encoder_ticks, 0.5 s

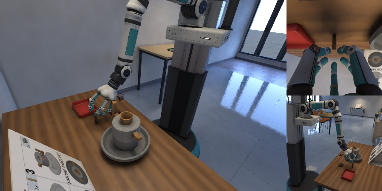R joints 18 72 95 0 -28 -36, 666 -201 830, 61 -20 -76, 77 37 52, 38, tips 0 -27 146, 26 -8 147, 16 21 146, -16 21 146, -25 -8 147. Torso joints 869. Base. Camera 1055 334 1297, -73 -47 -50, -57 82 7
2258,2867,3131,2043,1735,1640,38,0,-27,146,26,-8,147,16,21,146,-16,21,146,-25,-8,147,869,0,0,2048

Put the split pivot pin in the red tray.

2256,2943,3060,2046,1731,1639,28,0,-22,146,21,-6,147,13,17,146,-13,17,146,-20,-7,147,869,0,0,2048
